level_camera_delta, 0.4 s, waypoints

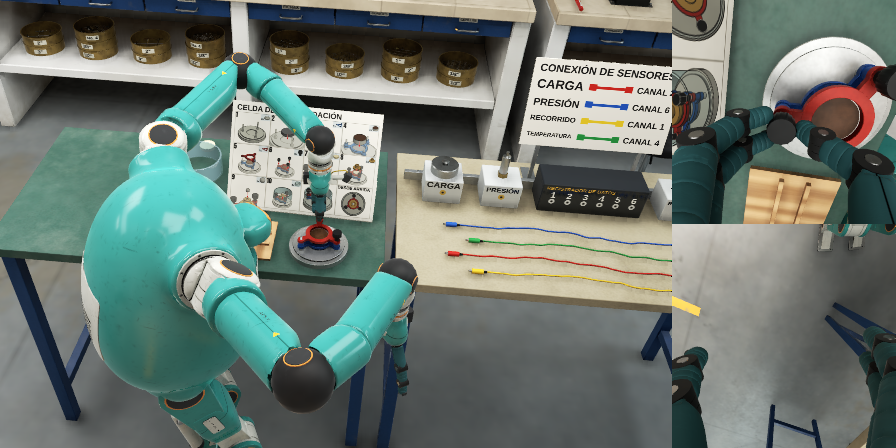R 144 1098 838, 0 100 0, -42 0 91, 126, tips 0 -75 146, 12 74 147, -12 74 147. L 4 1175 1377, 1 100 2, 5 2 -100, 16, tips 0 17 145, 12 -17 147, -12 -15 146. Base. Camera 1260, 3 66 75, 100 -4 0

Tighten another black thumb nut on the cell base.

R501500500i500500500m500500500 L500501500500581499485t500495498i500507498m500504499 B500500500
